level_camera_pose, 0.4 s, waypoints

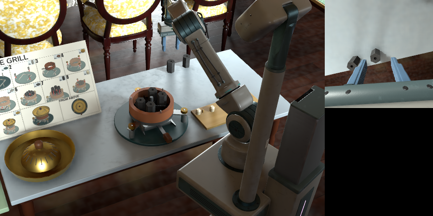R 70 1109 1780, 0 100 0, -96 0 -29, 50. Base. Camera 1259, 2 63 77, 100 -3 0
R518777695500600500404500471050 B500500500

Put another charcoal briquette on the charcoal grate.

R518793702500600500404500474050
